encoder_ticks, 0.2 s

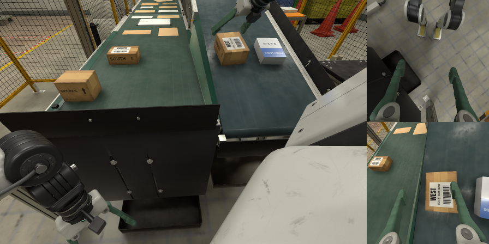R joints 62 111 -11 101 -60 -4 -50, 589 -744 1019, 65 -31 -69, -47 -88 -6, 124. L joints 121 0 -98 83 -84 15 173, 456 -5 649, -38 0 -92, 0 100 0, 124. Torso joints 222. Camera 237 -62 1211, 48 -54 -69, -75 -66 0
2751,3307,1928,3202,1371,1999,1477,124,3429,2046,932,2987,1093,2220,4011,124,222

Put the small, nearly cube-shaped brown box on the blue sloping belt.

2848,3272,1862,3225,1416,2038,1418,124,3429,2045,931,2987,1093,2220,4011,124,221
